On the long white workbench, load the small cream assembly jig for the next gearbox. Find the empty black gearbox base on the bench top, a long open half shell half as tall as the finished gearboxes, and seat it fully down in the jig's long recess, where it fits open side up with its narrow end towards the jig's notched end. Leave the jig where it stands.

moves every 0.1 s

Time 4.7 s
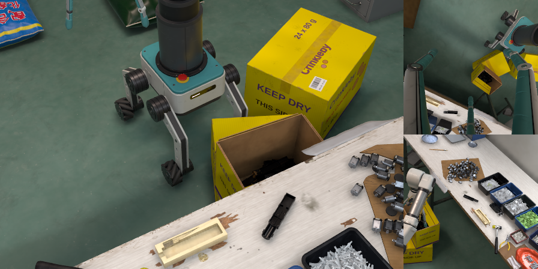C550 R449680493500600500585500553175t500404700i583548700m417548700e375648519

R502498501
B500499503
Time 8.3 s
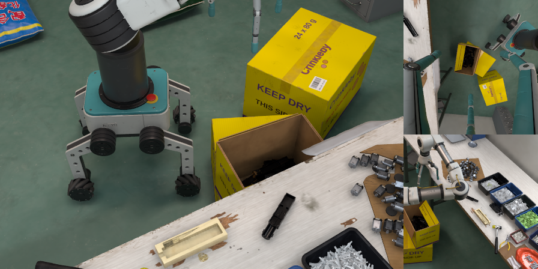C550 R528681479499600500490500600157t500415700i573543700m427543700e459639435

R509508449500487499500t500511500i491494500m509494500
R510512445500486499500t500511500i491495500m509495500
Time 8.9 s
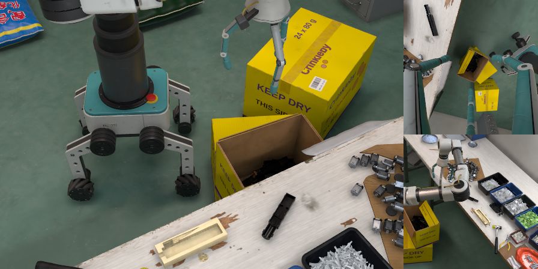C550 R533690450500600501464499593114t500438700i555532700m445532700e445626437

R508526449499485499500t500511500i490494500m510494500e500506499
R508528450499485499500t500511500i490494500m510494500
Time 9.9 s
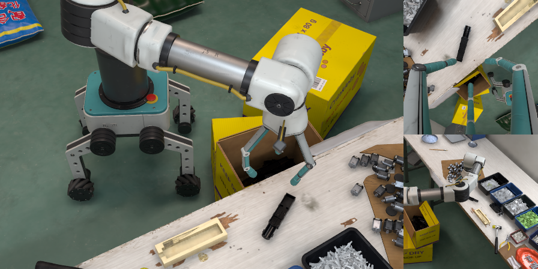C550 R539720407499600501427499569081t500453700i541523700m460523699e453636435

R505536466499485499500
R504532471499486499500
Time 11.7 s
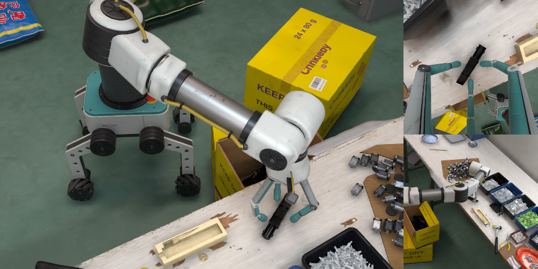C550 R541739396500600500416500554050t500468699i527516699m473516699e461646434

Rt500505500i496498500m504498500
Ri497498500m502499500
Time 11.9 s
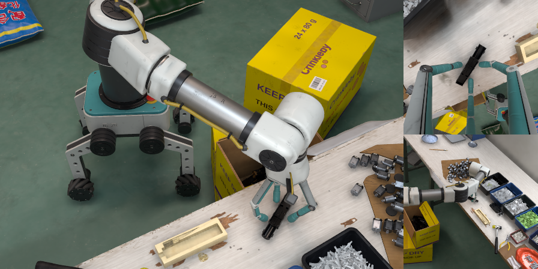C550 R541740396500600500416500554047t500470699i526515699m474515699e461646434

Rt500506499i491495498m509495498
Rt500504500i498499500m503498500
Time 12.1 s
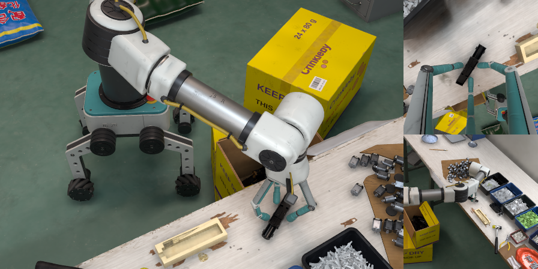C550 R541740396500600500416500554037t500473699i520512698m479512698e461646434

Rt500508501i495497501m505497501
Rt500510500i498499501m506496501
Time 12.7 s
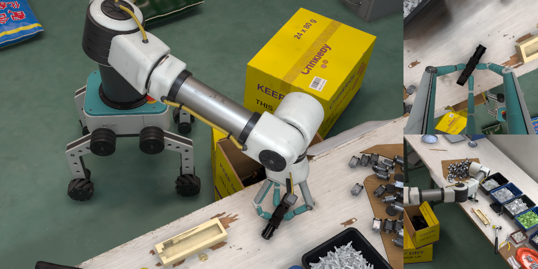C550 R541740396500600500416500554028t500479700i516511699m483511699e461646434

Ri490492496m511492496
Rt500511496i494493497m506492497
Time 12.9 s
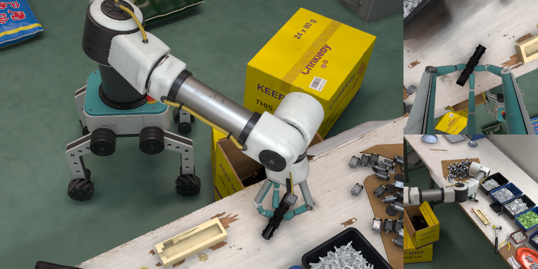C550 R541740396500600500416500554021t500479700i511510698m489510697e461646434

Rt500511497i499493499m500493499
Ri500492499m499492499
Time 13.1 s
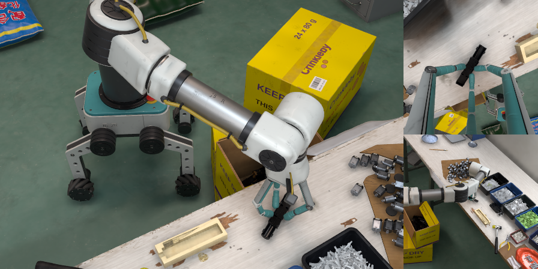C550 R541740396500600500416500554021t500479699i511510698m489510697e461646434

hold
Ri494494498m505494498
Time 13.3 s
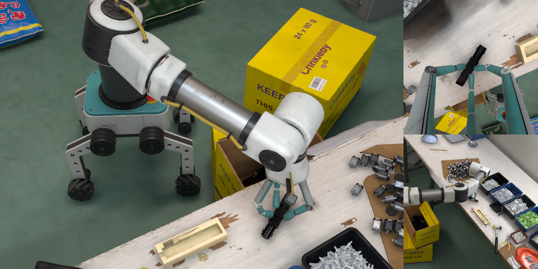C550 R541740396500600500416500554021t500479699i512510698m488509698e461646434

hold
hold
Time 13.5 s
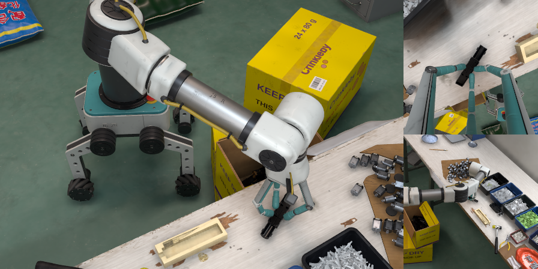C550 R541740396500600500416500554019t500479699i509510698m490510697e461646434

Ri497493498
hold
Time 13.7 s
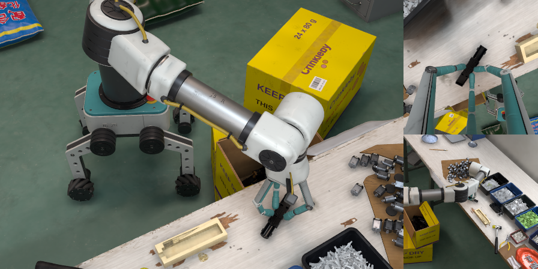C550 R541740396500600500416500554019t500479699i509510698m491510697e461646434

R499497502
Ri499493498m502494498
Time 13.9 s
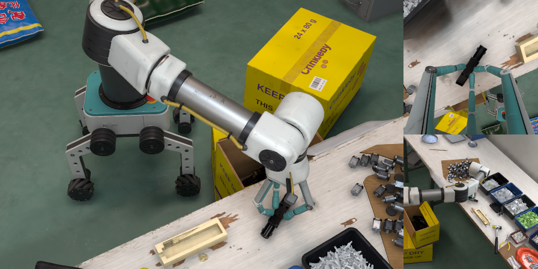C550 R541739396500600500416500554019t500479699i509510697m491510697e461646434

hold
hold
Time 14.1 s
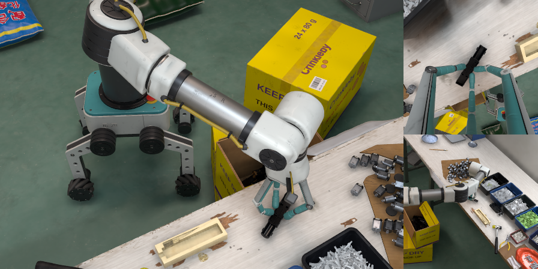C550 R541739396500600500416500554019t500479699i509510697m491510697e461646434

hold
R498491501i499492499m501493499
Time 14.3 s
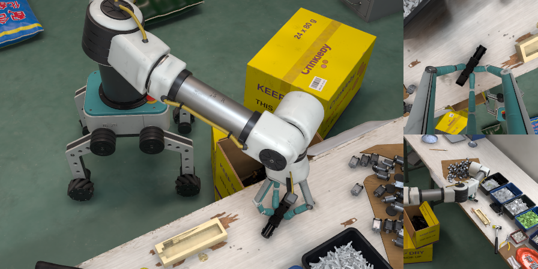C550 R541739396500600500416500554019t500479700i509510697m491510697e461646434

R495484500
R486475497500503499500
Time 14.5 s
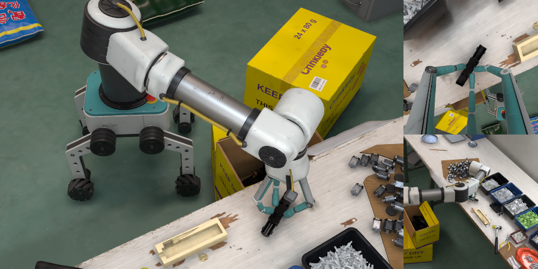C550 R541737396500600500416500554020t500479700i509510697m491510697e460645434

R475470493500505499500
R462472488500510499500
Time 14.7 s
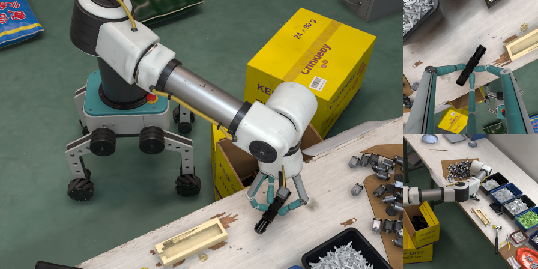C550 R535731394501600500418501557020t500479700i509510697m491510697e457641434

R453477484500513499500i500491499m500492499e471470502
R446485482500517500500e469472504
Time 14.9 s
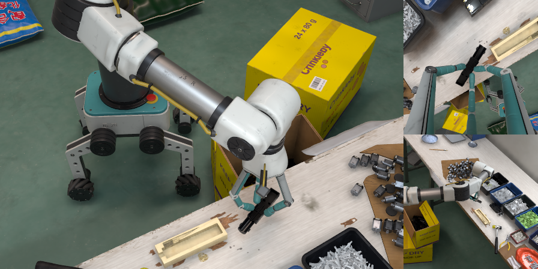C550 R529728392501600499422501562020t500479700i510510697m491510697e451634435

R444491481499518499500e469476505
R443497481499518500500
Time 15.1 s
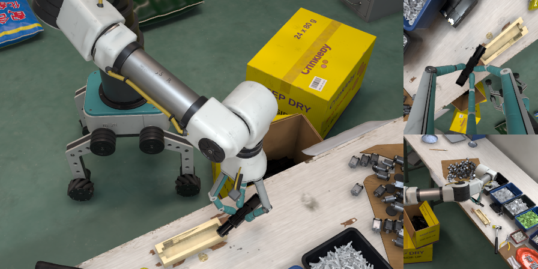C550 R517727388501600499431502573020t500479700i510509698m491509697e445628436

R445501481500518500500
R450503483500518500500
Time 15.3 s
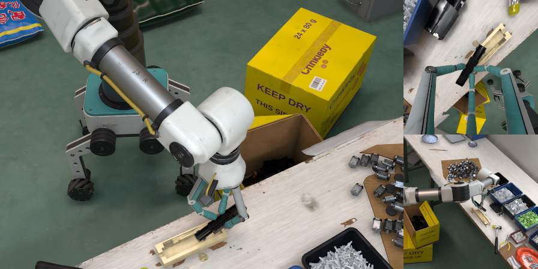C550 R507727385501600498440502580020t500478700i510509698m491509697e439624438

R456505485500517499500
R467506490499513499500
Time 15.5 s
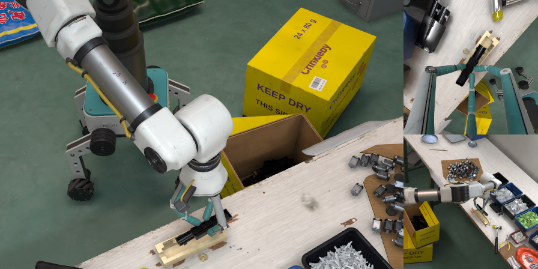C550 R502728382501600498446502584020t500478700i510509698m491509697e436622439

R478506494499509500500
R488503498499505500500t500512496i501492499m499492499
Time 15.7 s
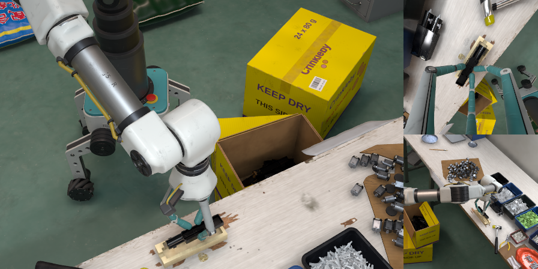C550 R496730381501600497453503588020t500478700i510509698m491509697e434621440

hold
hold
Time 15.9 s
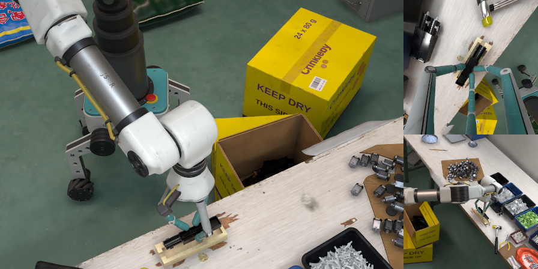C550 R496730381501600497454503589020t500478699i510509698m490509697e433620440

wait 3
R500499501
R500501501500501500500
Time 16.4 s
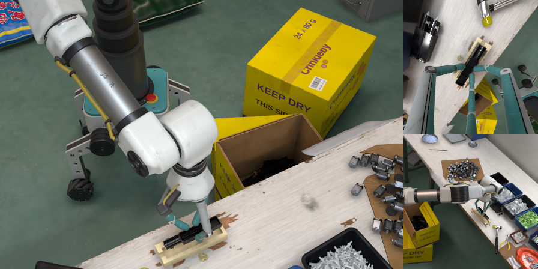C550 R496730381501600497454503589020t500478699i510509698m490509697e433620440

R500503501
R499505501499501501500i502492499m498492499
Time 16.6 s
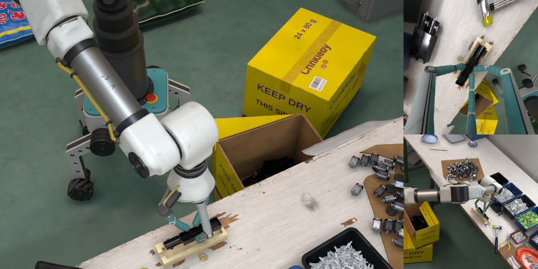C550 R496731381501600497454503589019t500479699i511509698m490509697e434621440

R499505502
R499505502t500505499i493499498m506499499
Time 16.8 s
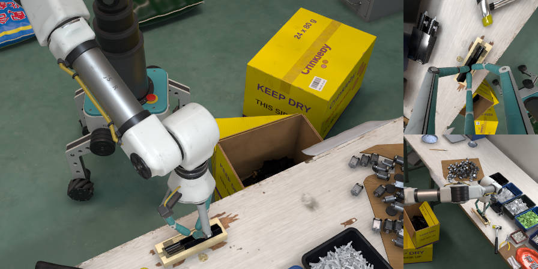C550 R496732381501600496455503589010t500490696i512502697m488502696e434621439

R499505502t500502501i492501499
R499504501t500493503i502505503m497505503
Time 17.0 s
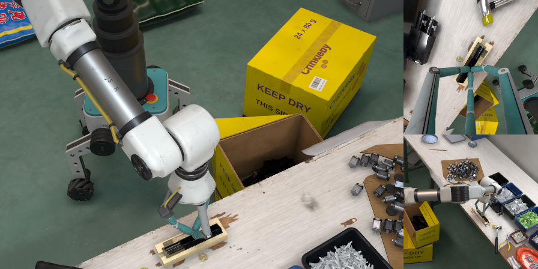C550 R496733381500600496455503589002t500491697i506503696m494503696e434621439

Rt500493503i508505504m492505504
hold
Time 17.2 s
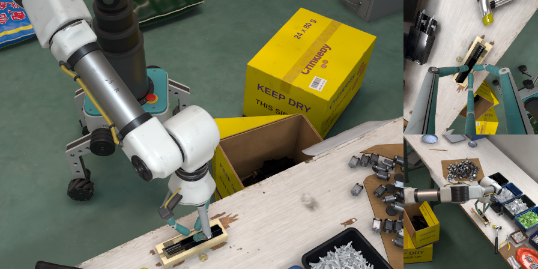C550 R496733381500600496455503589015t500487698i512507699m487507699e435622439

R499498501t500496502
R499499501t500496502
R499498501t500493502i503502500m498502500
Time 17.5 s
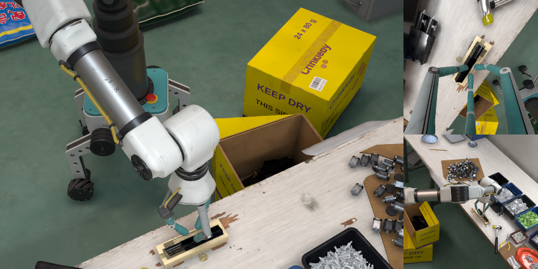C550 R496733381500600496455503589018t500485699i514508700m486508700e435622439

R500497501t500492501
R500496500i502501500
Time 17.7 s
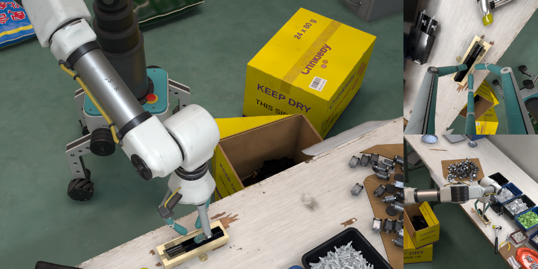C550 R496733381500600496455503589022t500483700i515509700m485509700e435621439

R502495498501501500500t500496500
R503496497502501500500t500500499
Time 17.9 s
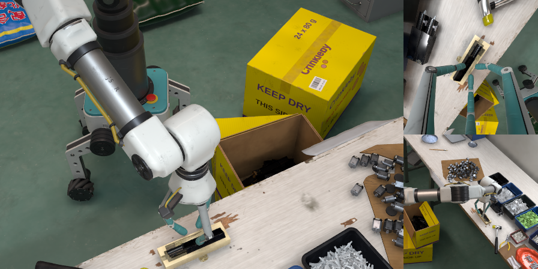C550 R496733380500600497455503589027t500478700i516510700m484510700e435622439

R504498496502501500500t500503500
R505500495502501500500t500503500
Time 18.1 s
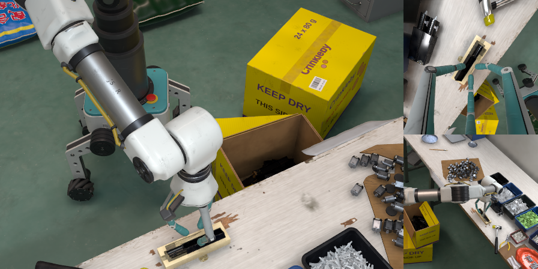C550 R497732380500600498455502589027t500479700i516510700m484510700e436623439

R504502496t500502500
R502504497501501500500
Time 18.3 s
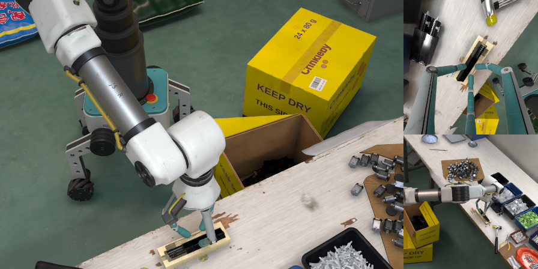C550 R498733379500600499456501590025t500480700i516510700m484510700e438624438

R501505499
R499504500
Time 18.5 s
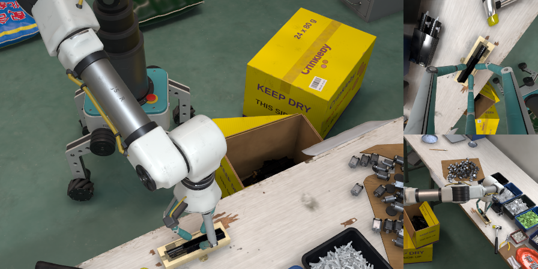C550 R498734378500600500456500590025t500481700i516510700m484510700e438625438

R500502501500500500500
hold
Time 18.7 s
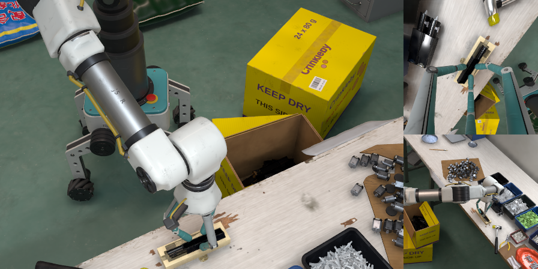C550 R498735378500600500456500590025t500481700i516510700m484510700e439626437

hold
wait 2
R499499501
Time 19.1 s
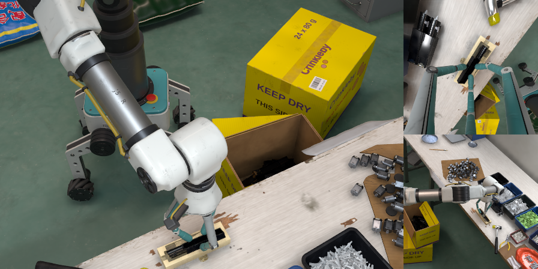C550 R499735378500600500456500590025t500481700i516510700m484510700e439626437

R499500501
Rt500503500i497498500m503498500
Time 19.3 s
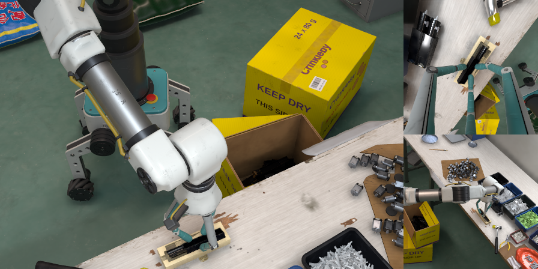C550 R499735378500600500456500590025t500481700i516510700m484510700e439626437

Rt500505500i495497500m505497500
Rt500505500
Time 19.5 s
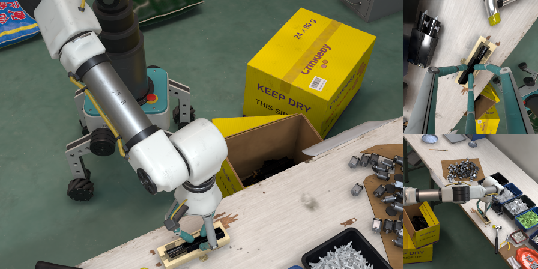C550 R499735378500600500456500590017t500484700i513507700m488508700e439626437

Rt500499500i495497500m505497500
Ri495497500m505497500
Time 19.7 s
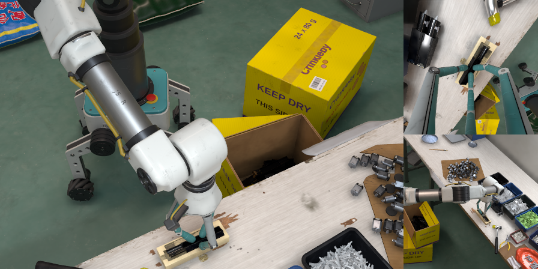C550 R499735378500600500456500590013t500484700i510506700m490506700e439626437

Ri495497500m505497500
Ri495497500m505497500
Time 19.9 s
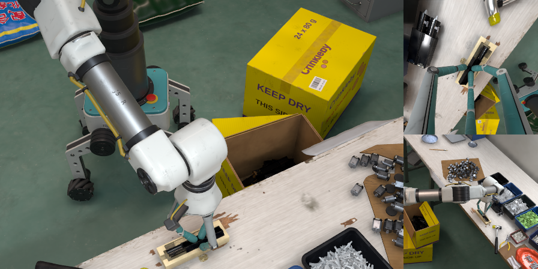C550 R499735378500600500456500590009t500483700i507504700m493504700e439626437

Ri495497500m505497500
Rt500503499i498499499m502498499
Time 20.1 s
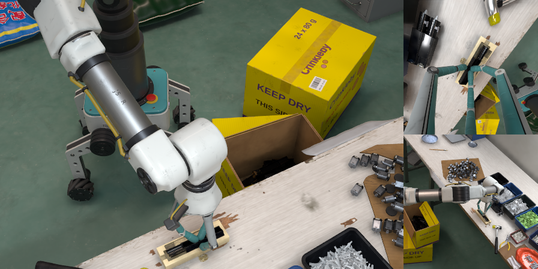C550 R499735378500600500456500590007t500483700i505502700m495503700e439626437

Rt500508498i492496496m508496496
Rt500502500i497499499m503499499
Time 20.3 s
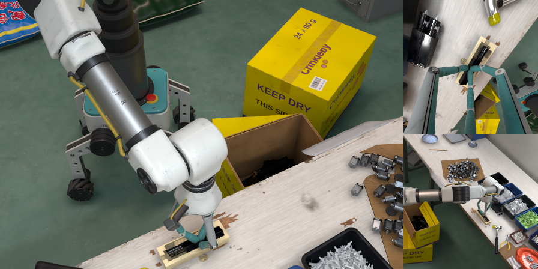C550 R499735378500600500456500590002t500487699i505501699m495501699e439626437

Rt500503501
Rt500501500i495499499m505498499
Rt500505498i491496496m509496496
hold
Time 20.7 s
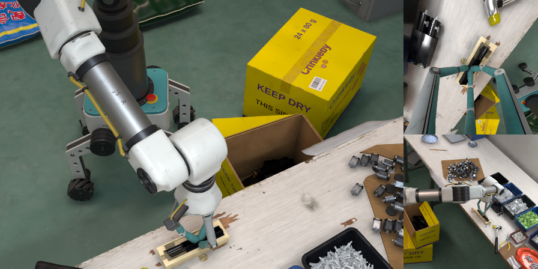C550 R499735378500600500456500590002t500487699i505502700m495502700e439626437

R499498502t500506498i490495496m511495496
R499497502
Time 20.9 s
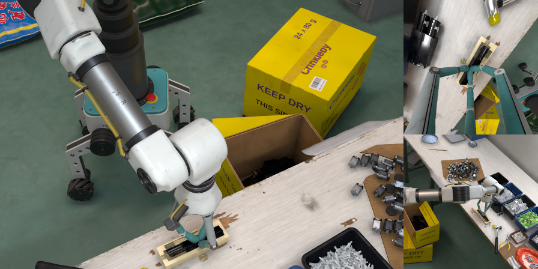C550 R499735378500600500456500590001t500488698i505501699m496501699e439626437

R499496502
R499495501
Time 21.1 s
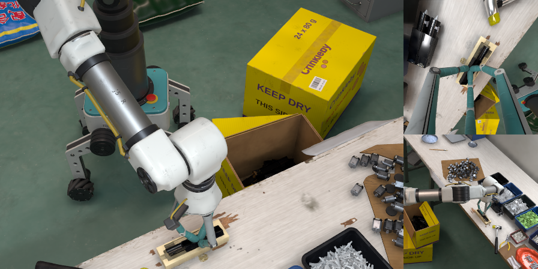C550 R499735378500600500456500590001t500489698i505501699m496501700e439626437

hold
hold
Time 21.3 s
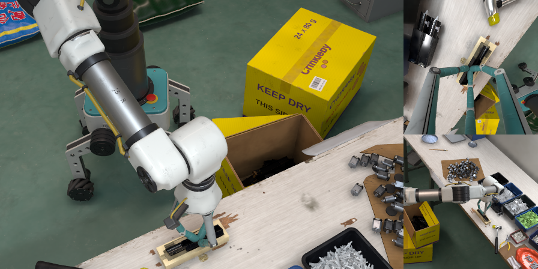C550 R499734378500600500456500590001t500489698i505501699m496501700e439626437

hold
R499498501502500501500
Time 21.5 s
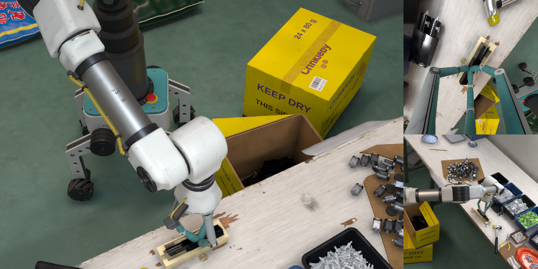C550 R499734378500600500456500590001t500489698i505501699m496501700e439626437

R499498500504500502500
R500498499507500503500
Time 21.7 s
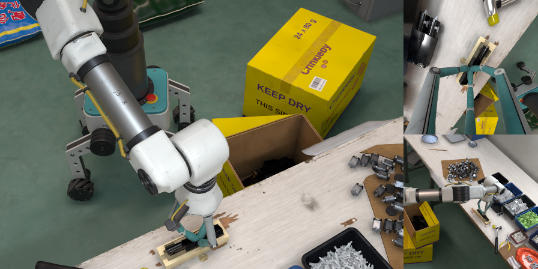C550 R498734378499600502456498590001t500489698i505501699m496501700e440627437

R501498497509500504500
R501498497511500506500
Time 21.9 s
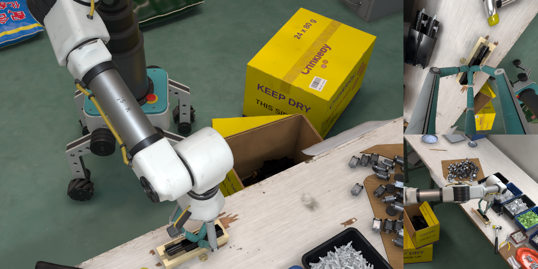C550 R499734377496600509457490590001t500489698i505501699m496501700e443630436

R501497497512500506500
R501498497512499506500
